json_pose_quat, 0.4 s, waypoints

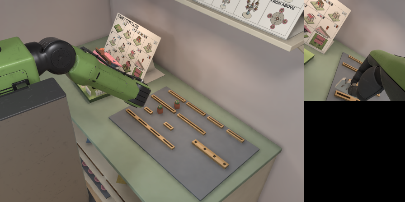R 306 -460 1001, 0 -17 -99, -6 -98 16, 0, tips 15 38 124, 16 54 125, 7 45 62, -11 43 56. Base. Camera -716 33 1859, 63 -44 -64, -57 -82 1
{"arm": {"position": [0.306, -0.460, 1.001], "rotation": [0.083, 0.996, -0.028, 0.002], "gripper": 0.000, "thumb": [0.015, 0.038, 0.124], "index": [0.016, 0.054, 0.125], "middle": [0.007, 0.045, 0.062], "ring": [-0.011, 0.043, 0.056]}, "base": [0.000, 0.000, 0.000]}

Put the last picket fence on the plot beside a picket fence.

{"arm": {"position": [0.307, -0.459, 1.001], "rotation": [0.084, 0.996, -0.028, 0.001], "thumb": [0.016, 0.049, 0.120], "index": [0.018, 0.043, 0.120], "ring": [-0.010, 0.043, 0.056]}, "base": [0.109, 0.008, 0.155]}
